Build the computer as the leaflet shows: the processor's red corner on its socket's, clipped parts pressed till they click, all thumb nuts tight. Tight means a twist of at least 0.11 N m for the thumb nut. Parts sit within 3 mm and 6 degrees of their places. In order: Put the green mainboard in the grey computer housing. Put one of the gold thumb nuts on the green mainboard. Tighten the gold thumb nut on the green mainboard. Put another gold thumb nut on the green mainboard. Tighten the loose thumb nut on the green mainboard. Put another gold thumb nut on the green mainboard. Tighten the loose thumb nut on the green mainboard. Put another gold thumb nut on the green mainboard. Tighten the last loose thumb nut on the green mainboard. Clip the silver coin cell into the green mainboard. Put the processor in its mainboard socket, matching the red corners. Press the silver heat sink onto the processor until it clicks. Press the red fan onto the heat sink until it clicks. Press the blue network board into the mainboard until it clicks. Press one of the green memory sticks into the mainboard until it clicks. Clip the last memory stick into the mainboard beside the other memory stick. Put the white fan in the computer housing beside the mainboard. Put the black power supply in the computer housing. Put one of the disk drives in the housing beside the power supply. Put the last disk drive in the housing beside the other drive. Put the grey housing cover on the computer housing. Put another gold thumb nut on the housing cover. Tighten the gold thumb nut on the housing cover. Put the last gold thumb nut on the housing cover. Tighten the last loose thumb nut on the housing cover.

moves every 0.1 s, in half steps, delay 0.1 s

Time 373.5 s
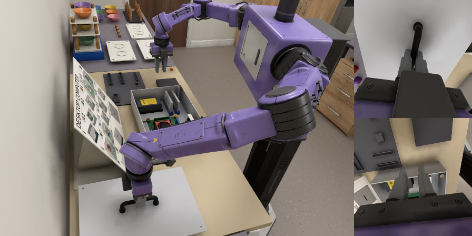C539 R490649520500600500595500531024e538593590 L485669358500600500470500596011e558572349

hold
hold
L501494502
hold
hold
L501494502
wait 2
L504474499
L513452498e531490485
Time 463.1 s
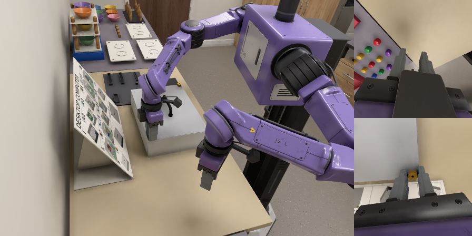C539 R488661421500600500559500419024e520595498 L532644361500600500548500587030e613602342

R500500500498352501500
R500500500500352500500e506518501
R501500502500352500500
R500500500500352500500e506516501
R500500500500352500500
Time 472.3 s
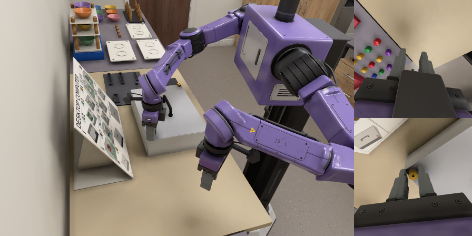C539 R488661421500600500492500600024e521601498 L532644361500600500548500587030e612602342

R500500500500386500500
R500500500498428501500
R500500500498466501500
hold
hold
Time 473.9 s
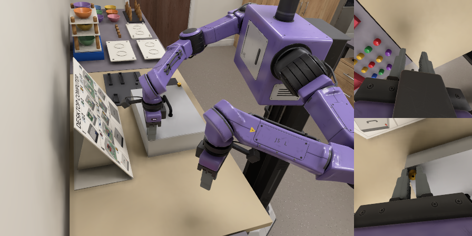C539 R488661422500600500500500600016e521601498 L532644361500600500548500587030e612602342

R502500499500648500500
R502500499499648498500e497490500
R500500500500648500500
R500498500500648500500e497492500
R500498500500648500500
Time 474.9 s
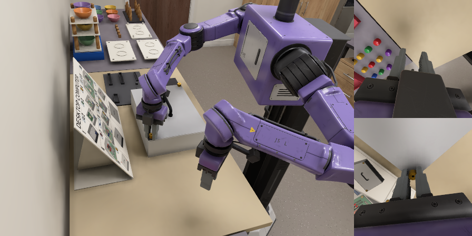C539 R488661422500600500588500452016e520596498 L531644361500600500548500587030e612602342

R500498500500648500500
R500498500500648500500
R500498500500648500500e499486498
R500498500500648500500
R500498500500624500500
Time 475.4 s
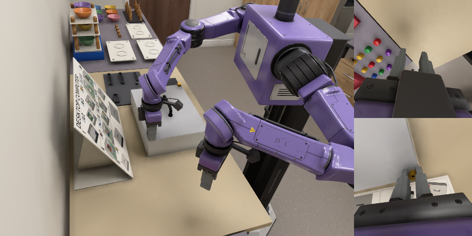C539 R488661421500600500503500400016e520593498 L532644361500600500548500587030e613602342

R500498500500580500500
hold
R500498500500514500500
hold
hold
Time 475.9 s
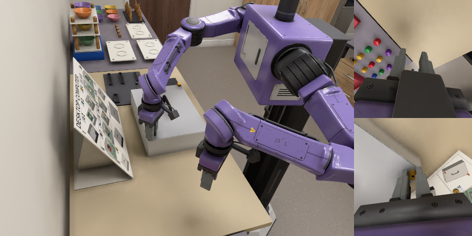C539 R488661421500600500460500408016e520591498 L532644361500600500548500587030e613602343

R500498500500504500515
R500498500500502500508
hold
hold
hold
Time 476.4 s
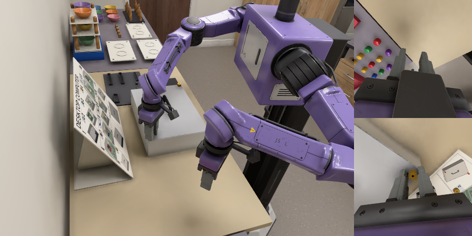C539 R488661421500600500459500409024e520591498 L532644361500600500548500587030e613602342

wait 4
R500502500
hold
hold
hold
R501480502
R502458506
R505426516500490500500e481464528
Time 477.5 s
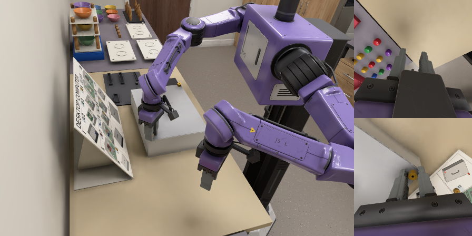C539 R488660421500600500459500409024e519590498 L532644361500600500548500587030e613602342

R508406531500478500536e472456550
R514396554500466500500e468446578
R521400576500458500500e464448597
R528414596502452499500e468456612
R533430610502448499500
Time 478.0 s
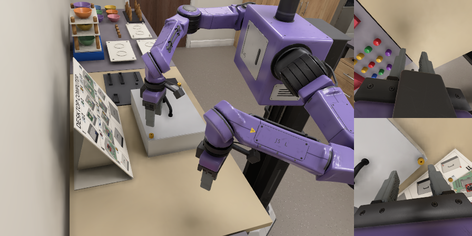C539 R490642430499600499477499403060e513580514 L532645361500600500548500587030e613602342

R533444614502450499500
R531452611502456499500e491476617
R527462592500468497500e497486591
R520472569502478496500
R512484541
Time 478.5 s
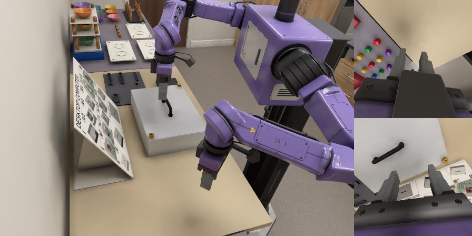C539 R496631451499600499507499400060e511575536 L532644361500600500548500587030e613602342

R505494521503494498500
hold
hold
hold
hold
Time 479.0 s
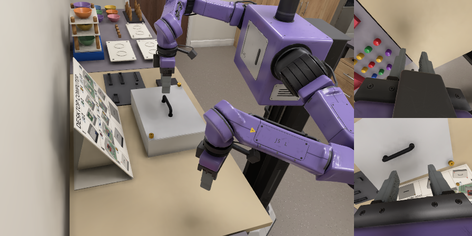C539 R497629455500600500511500401060e511575538 L532644361500600500548500587030e613602342

hold
hold
hold
hold
hold
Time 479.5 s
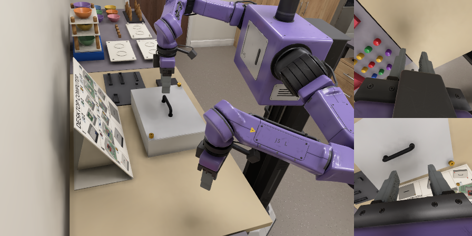C539 R497629455500600500511500401060e511575538 L532644361500600500548500587030e612602342

hold
hold
hold
hold
hold
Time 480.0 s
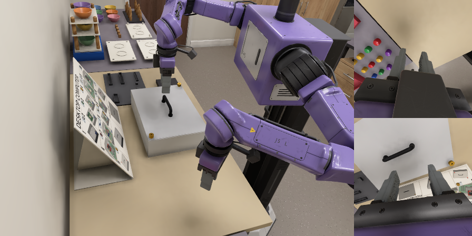C539 R497629455500600500511500401060e511575538 L532644361500600500548500587030e612602342

done
